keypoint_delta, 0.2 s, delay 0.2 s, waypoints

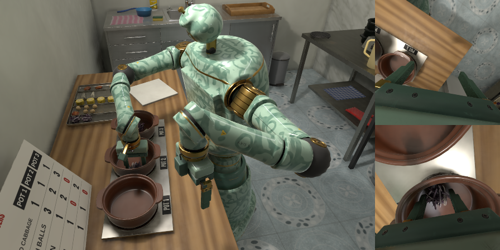R -212 752 735, 0 100 0, -100 0 -5, 54. L 11 541 455, 0 100 0, 45 0 -89, 110. Base. Camera 794, -1 60 80, 100 1 0

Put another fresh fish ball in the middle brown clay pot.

R500492500504500500496500500 L499500500 B500500500
